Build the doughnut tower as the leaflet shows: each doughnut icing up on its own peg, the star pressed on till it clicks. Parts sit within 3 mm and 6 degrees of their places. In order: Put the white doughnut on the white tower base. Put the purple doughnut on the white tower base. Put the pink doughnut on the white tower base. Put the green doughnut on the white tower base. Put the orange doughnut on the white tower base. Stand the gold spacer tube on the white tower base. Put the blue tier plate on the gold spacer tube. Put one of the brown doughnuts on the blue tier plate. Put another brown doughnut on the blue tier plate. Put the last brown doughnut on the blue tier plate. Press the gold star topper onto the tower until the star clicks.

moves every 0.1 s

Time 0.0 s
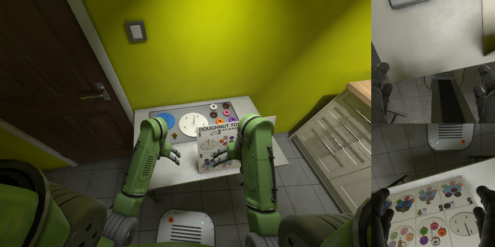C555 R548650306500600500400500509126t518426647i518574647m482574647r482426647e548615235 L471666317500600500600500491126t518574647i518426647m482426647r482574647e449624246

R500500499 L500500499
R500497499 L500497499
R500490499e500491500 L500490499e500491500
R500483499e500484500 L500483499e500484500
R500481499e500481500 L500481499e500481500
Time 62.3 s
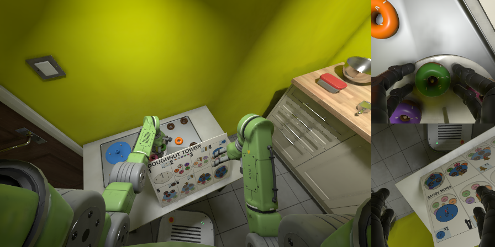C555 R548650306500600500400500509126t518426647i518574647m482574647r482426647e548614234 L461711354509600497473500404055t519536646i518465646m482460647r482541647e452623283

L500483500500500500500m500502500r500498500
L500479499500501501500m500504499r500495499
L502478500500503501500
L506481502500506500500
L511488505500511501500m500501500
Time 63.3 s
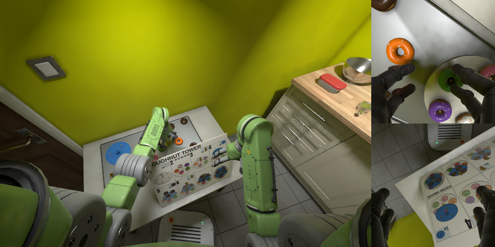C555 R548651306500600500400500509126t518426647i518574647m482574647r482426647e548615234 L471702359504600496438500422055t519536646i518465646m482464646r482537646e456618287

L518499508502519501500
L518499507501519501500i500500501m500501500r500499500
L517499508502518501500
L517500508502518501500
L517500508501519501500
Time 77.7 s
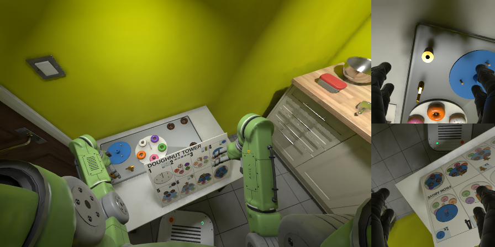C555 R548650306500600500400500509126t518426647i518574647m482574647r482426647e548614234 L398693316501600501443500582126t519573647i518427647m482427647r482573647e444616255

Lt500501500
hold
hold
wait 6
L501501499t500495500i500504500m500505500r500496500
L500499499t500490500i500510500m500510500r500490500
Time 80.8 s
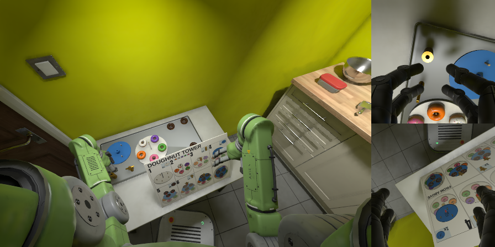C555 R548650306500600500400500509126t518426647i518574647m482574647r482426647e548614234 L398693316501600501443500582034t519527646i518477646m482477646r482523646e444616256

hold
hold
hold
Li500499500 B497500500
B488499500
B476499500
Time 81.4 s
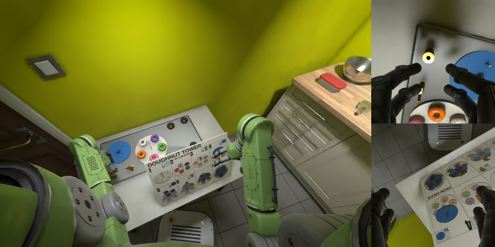C555 R548650305500600499400500509126t518426647i518574647m482574647r482426647e548614232 L398693315501600500443500582036t519526647i518474646m482474646r482526647e444616253

B470499500
L500497494501500500500 B500500500
B499500500
R501505512 L502506507 B500500500
hold
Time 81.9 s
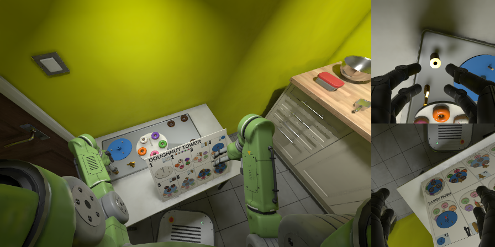C555 R548650306500600500400500509126t518426647i518574647m482574647r482426647e548614235 L398692317500600501444499583036t519526647i518474646m482474646r482526647e444616256

hold
hold
hold
R500499497
hold
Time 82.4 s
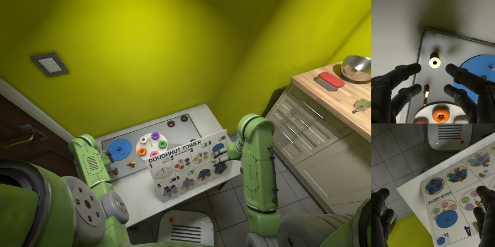C555 R548650306500600500400500509126t518426647i518574647m482574647r482426647e548614235 L398692317501600501443499582036t519526647i518474646m482474646r482526647e444616257

hold
hold
hold
hold
hold
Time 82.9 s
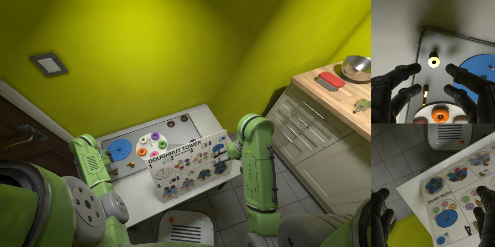C555 R548650306500600500400500509126t518426647i518574647m482574647r482426647e548614234 L398692316501600501444500583036t519526647i518474646m482474646r482526647e444616255

hold
hold
L499500502
L497501504
Re500499500 L495502506500501500500e495507506
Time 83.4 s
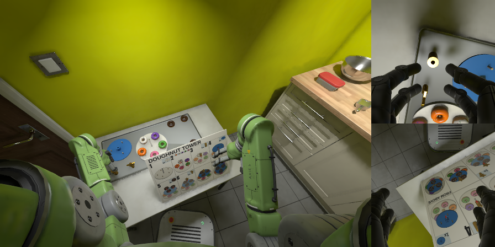C555 R548650306500600500400500509126t518426647i518574647m482574647r482426647e548614234 L397693317501600501444499583036t519526647i518474646m482474646r482526647e443616257

L494502507
L493502509500501500500
L493502509499501501500
L494502507
L496501504500501500500
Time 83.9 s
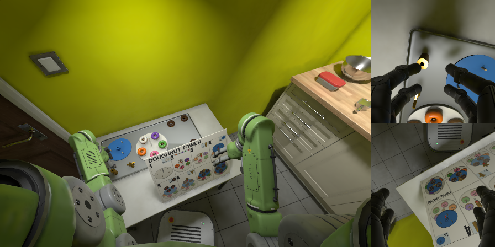C555 R548649306500600500400500509126t518426647i518574647m482574647r482426647e548613234 L394693322500600500445501583036t519526647i518474646m482474646r482526647e440617261

L498500502
hold
hold
hold
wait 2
L501498499
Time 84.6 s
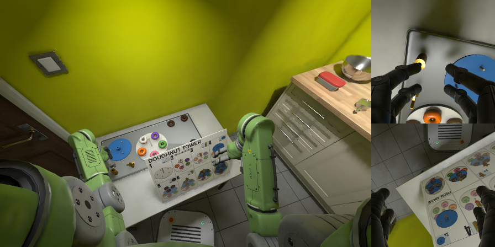C555 R548649306500600500400500509126t518426647i518574647m482574647r482426647e548613234 L393693322501600500445500584036t519526647i518474646m482474646r482526647e439617262

L502497499
hold
hold
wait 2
L500500500
hold
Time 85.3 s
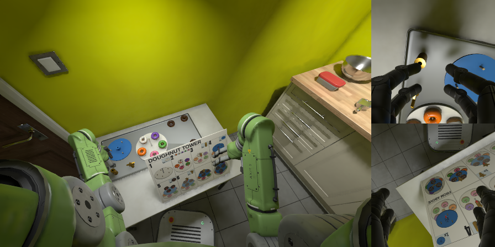C555 R548649306500600500400500509126t518426647i518574647m482574647r482426647e548613234 L394693323501600500445500584036t519526647i518474646m482474646r482526647e439617262

hold
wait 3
B498499500
B490496500
B481493500
B479492500
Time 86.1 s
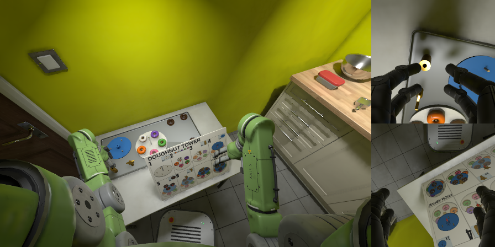C555 R548649305500600499400500509126t518426647i518574647m482574647r482426647e549613233 L394693321501600499446501584036t519526647i518474646m482474646r482526647e440617261

L502496494 B487495500
hold
hold
hold
hold
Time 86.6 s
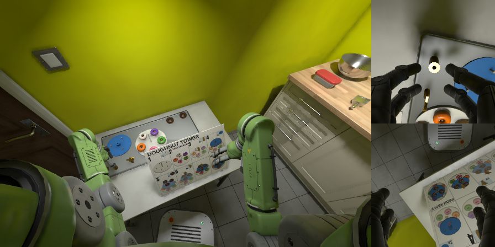C555 R548649306500600500400500509126t518426647i518574647m482574647r482426647e549613234 L394693322501600500445500584036t519526647i518474646m482474646r482526647e439617261

hold
hold
hold
hold
hold
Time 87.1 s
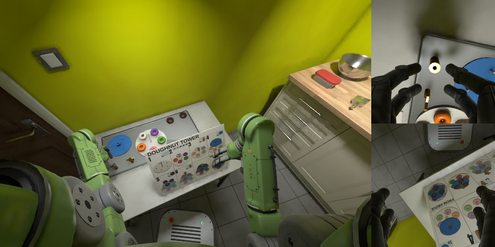C555 R548649307500600500400500509126t518426647i518574647m482574647r482426647e548613235 L394693323500600500445500584036t519526647i518474646m482474646r482526647e439617263

hold
L500503501t500495500i500505500m500504500r500495500
L500506500
L500509500t500495500i500505500m500504500r500495500
L500511500t500496500i500505500m500504500r500495500
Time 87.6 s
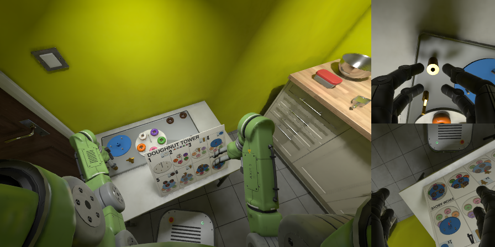C555 R548649306500600500400500509126t518426647i518574647m482574647r482426647e548613234 L394696323501600500445500584025t519520647i518479646m482478646r482521647e439618262

L500514501500500501500t500499500i500501500m500501500r500499500
L501516501t500496499i500505499m500505499r500494499
L501516500t500499500i500501500m500502500r500499500
L501515499t500498499i500503499m500503499r500497499
L500514499t500501500i500500501m500500501r500501500
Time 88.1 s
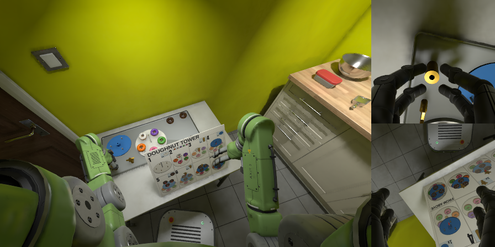C555 R548649306500600500400500509126t518426647i518574647m482574647r482426647e548613234 L394704323500600499445501584018t519517646i518483646m482482646r482517646e438621264

L500513499
L500512499t500501501
L500509499
L501507498
L501505499
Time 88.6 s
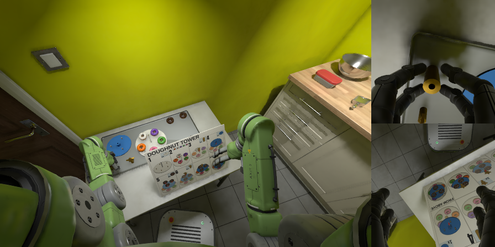C555 R548649306500600500400500509126t518426647i518574647m482574647r482426647e548613234 L394710323500600499445500584020t519518647i518482647m482481647r482518646e438623265

hold
hold
hold
L500499498
hold
hold
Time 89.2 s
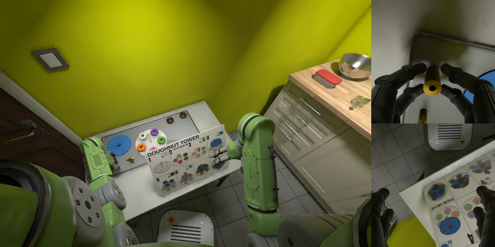C555 R548649306500600500400500509126t518426647i518574647m482574647r482426647e548613234 L394710323500600500445500584020t519518647i518482647m482481647r482518646e438623264

Lt500497500i500504500m500503500r500498501
Lt500494500i500506500m500506500r500496501
Li500506500r500495500
Lt500494500i500506500m500506500r500494500
Lt500495500i500506500m500506500r500494500
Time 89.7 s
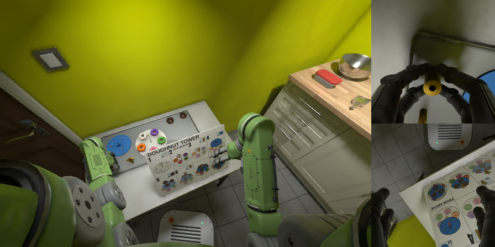C555 R548649306500600500400500509126t518426647i518574647m482574647r482426647e548613234 L394710323500600500445500584005t519511647i518489647m482488647r482512647e438623264

Lt500495500i500506500m500506500r500494500
Lt500495500i500506500m500506500r500494500
Lt500498499i500504498m500504498r500496498
Lt500494497i500510495m500509496r500491496
Lt500490496i500515493m500514494r500486494
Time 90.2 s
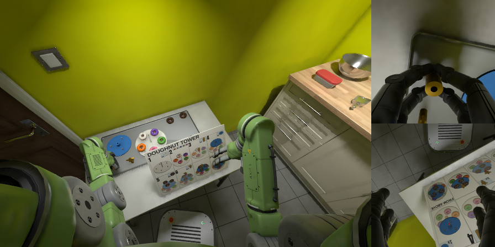C555 R548649306500600500400500509126t518426647i518574647m482574647r482426647e548613234 L394710323500600500445500584000t519507646i518495647m482494646r482506646e438623264

Lt500489496i500515493m500514494r500486494
hold
hold
L501496499i500515493
L501492499
